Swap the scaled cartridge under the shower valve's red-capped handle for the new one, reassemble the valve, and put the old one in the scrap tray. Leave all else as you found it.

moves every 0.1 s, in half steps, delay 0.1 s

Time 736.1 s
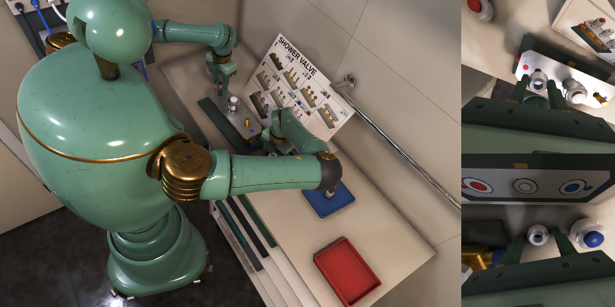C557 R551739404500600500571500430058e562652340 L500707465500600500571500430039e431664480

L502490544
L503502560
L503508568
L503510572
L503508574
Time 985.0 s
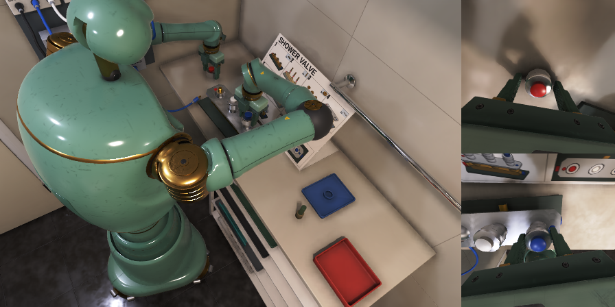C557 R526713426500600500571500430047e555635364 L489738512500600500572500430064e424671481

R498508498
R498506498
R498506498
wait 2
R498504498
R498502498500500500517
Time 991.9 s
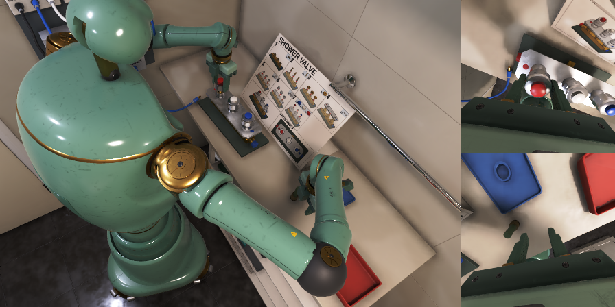C557 R570719348501600500526500404040e549641282 L500708463500600500572500430047e431670478

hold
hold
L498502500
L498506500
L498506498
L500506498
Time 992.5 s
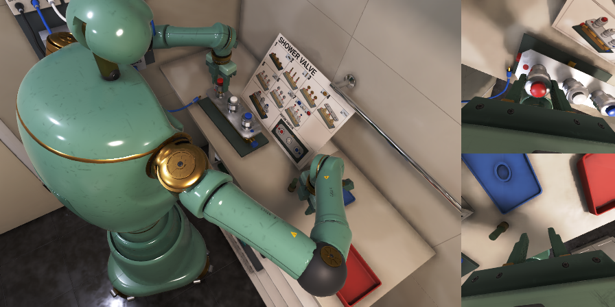C557 R570718348501600500526500404040e549640282 L499709464500600500572500430047e431671478

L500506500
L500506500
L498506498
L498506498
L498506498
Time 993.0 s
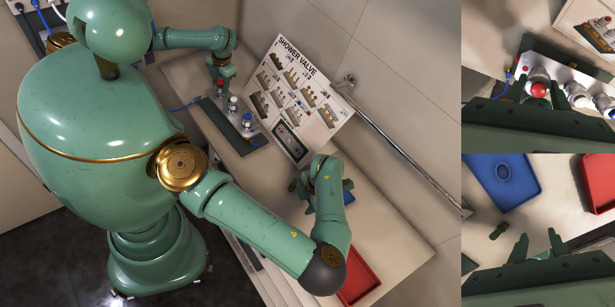C557 R570718348501600500526500404040e549640282 L500711464500600500572500430047e431672477

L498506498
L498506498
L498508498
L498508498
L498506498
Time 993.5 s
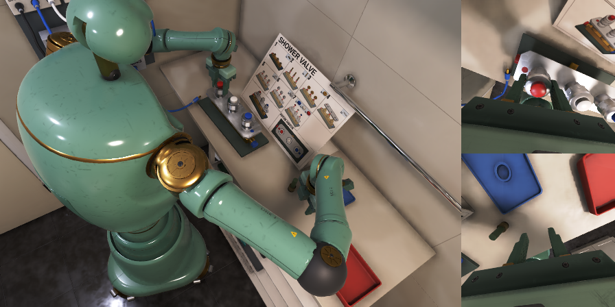C557 R570718348501600500526500404040e549640282 L499714464500600500572500430047e430673476

hold
hold
R498500506 L498500498
R497500514 L498496498500500500517
R495498524
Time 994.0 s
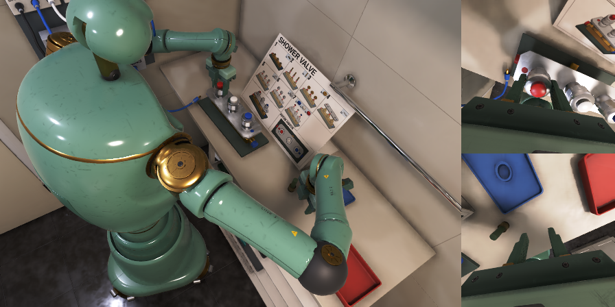C557 R570719349500600500526500404040e550640284 L499714464500600500571500430062e430673477

R494496534
R492496544
R492494548
R492496548 L498494500
R492496546 L498488498
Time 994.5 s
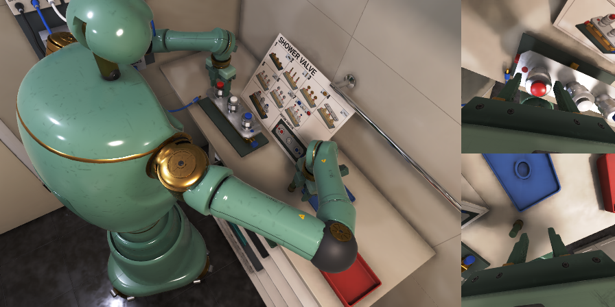C557 R568718361501600499526499404040e556638294 L499713464500600500572500430064e430673477

R490496545 L498480498
R490496545 L500472498e504486504
R494502536 L500466500
R495508524 L500466498
R496514510 L498466500
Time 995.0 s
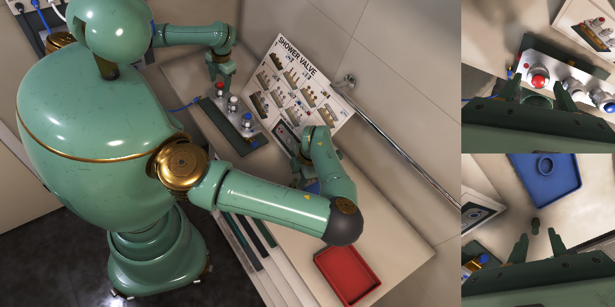C557 R567718371501600499526499404040e560637304 L499706463500600500572500430064e431669478

R500518502 L498468500
R500520500 L500476500
R498520500 L500486500
R498520500
R500520500
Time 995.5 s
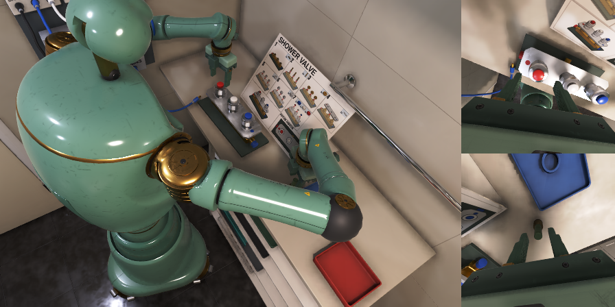C557 R566724372500600500526500404040e561639307 L499700463500600500572500430064e432663480

R500520498
R500518500
R498516500
R498514500
hold
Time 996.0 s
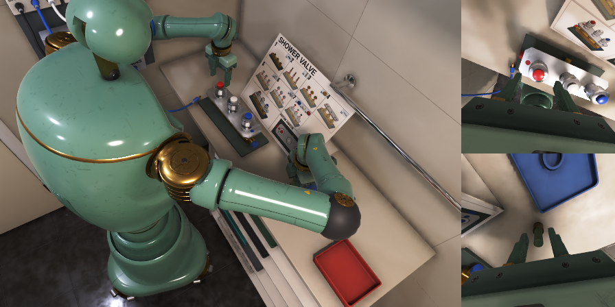C557 R566729372500600500526500404040e561641308 L499700463500600500572500430064e432663480

hold
hold
R500500498500500500460
hold
hold
R498498500
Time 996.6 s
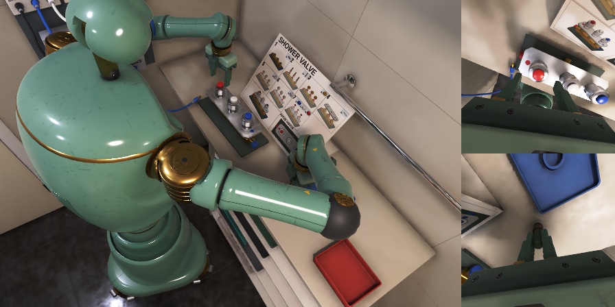C557 R566730372500600500526500404015e561642308 L499700463500600500572500430064e432663480

hold
hold
R500492500
R500484500
R498472500
R498462500
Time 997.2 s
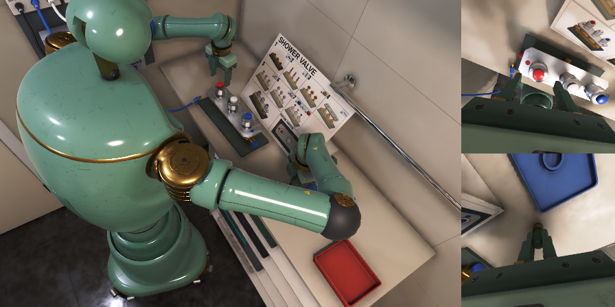C557 R566727372501600500526500404015e561641308 L499700463500600500572500430064e432663480

R500456496
R504456492
R509464482500504500500
R519474467500508500500
R526484451500512500500
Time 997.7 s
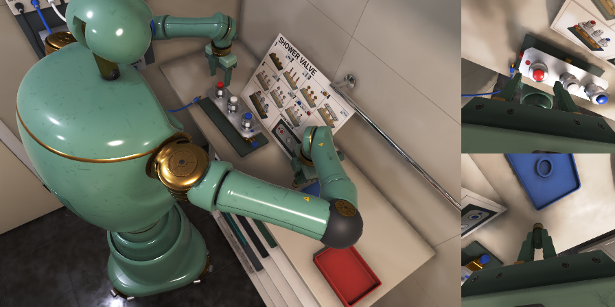C557 R569716368501600500523500403015e559637300 L499700463500600500572500430064e432663480

R533492434500516500500
R539498424500516500500
R540500420498518500500
R540500420498518500500
R540500420500518500500
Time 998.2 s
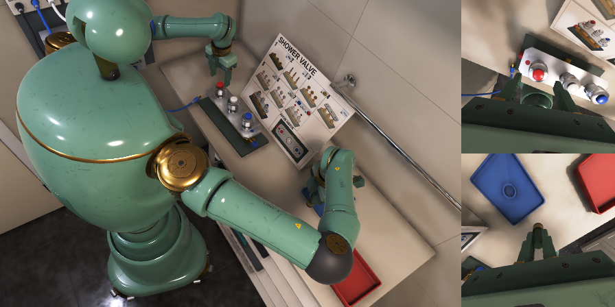C557 R578715350500600500509500400015e553639287 L499700463500600500572500430064e432663480

R540500420500518500500
R538498422498518498500
R541498424498518498500
R543498426500516500500
R543498424500516500500
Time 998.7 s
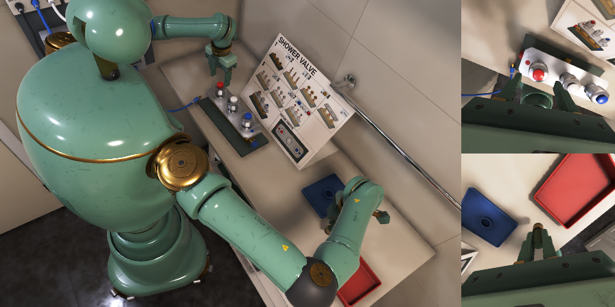C557 R591715326500600500491500400015e543642275 L499700463500600500572500430064e432663480

R540500422498518498500
R537498426498516498500e485510487
R531498435500514500500
R524508451500512500500
R517518467498508500500
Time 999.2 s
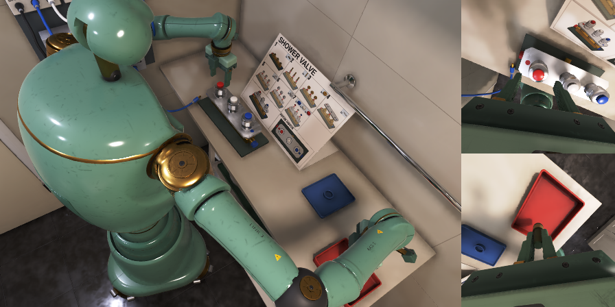C557 R600716307500600500476500403015e540643272 L499700463500600500572500430064e432663481

R509526484
R504532494500502498500
R498532498
R498530500
R498522502
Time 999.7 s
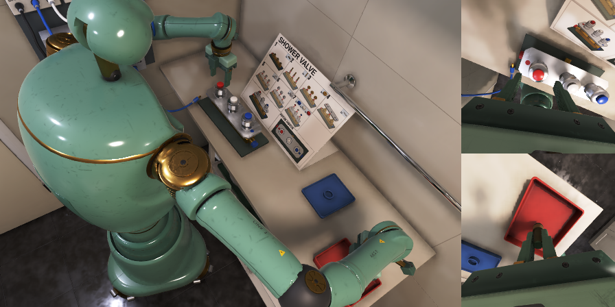C557 R601724305500600500474500403015e541643273 L499700463500600500572500430064e432663481

R498514502
R498512502
R498510500
hold
hold
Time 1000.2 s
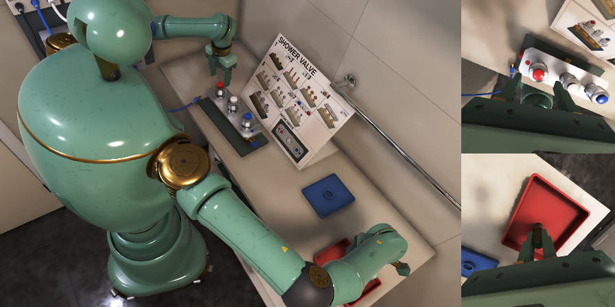C557 R601728306501600500474500403015e543643275 L499700463500600500572500430064e432663481

R500502500500500500515
R500502500500500500505
hold
L500498500
R498498500500500500520
hold
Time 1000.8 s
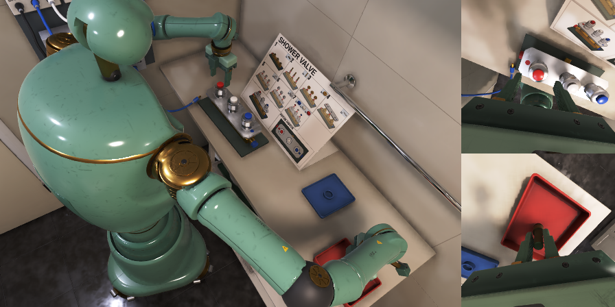C557 R601728306500600500474500403020e543644275 L499700463500600500572500430064e432663481

hold
hold
R500498500500500500510
hold
hold
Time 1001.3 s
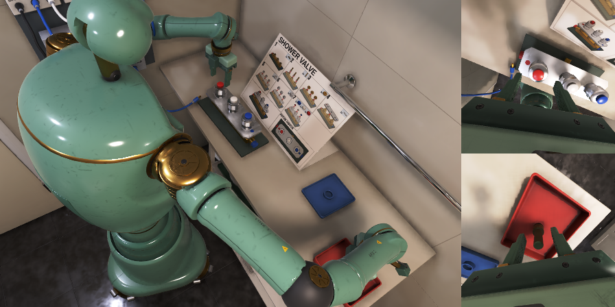C557 R601728306500600500474500403050e543643275 L499700463500600500572500430064e432663481

R498494500
R498486500
R500478500
R500472500
R500468500
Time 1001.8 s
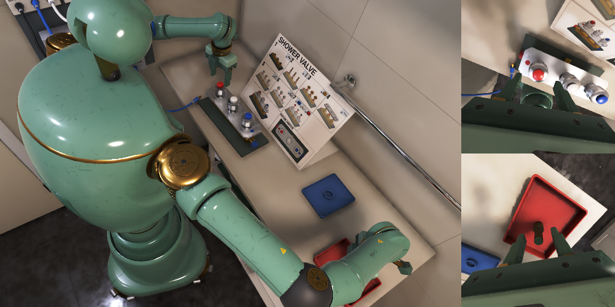C557 R601724306500600500474500403050e542643273 L499700463500600500572500430064e432663481

R500468500
R500468502
R500468502
R498468500
R498470500
